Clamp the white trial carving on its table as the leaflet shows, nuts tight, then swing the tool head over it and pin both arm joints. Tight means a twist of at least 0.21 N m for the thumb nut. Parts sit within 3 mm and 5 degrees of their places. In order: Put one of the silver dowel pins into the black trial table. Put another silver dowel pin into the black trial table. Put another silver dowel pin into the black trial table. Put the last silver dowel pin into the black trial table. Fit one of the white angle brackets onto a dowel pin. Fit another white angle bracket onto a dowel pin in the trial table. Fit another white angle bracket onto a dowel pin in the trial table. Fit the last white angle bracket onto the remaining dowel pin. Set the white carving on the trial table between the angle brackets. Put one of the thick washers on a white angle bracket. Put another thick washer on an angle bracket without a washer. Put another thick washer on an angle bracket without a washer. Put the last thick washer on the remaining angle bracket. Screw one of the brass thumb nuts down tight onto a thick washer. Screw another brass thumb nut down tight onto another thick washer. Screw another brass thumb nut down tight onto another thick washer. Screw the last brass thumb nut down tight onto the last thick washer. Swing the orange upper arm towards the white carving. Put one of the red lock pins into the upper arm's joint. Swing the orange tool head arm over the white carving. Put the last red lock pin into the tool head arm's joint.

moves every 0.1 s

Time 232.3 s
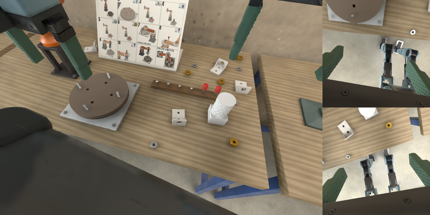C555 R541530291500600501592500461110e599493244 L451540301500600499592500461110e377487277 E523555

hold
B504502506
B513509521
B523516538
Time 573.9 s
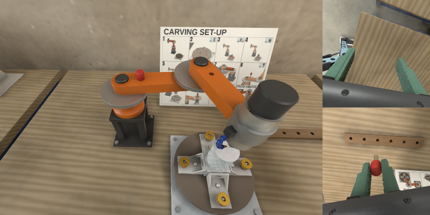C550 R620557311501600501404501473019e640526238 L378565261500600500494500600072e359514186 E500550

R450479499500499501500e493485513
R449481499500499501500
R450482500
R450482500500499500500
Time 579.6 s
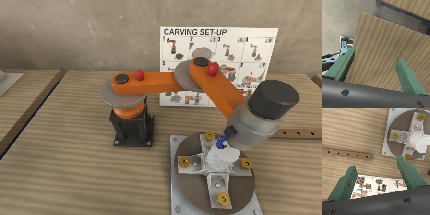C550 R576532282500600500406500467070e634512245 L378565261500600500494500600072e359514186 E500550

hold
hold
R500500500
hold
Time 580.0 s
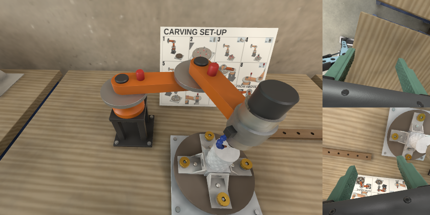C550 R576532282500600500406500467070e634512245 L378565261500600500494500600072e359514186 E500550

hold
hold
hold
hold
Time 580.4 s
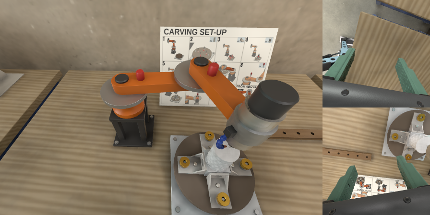C550 R576532282500600500406500467070e634512245 L378565261500600500494500600072e359514186 E500550

done
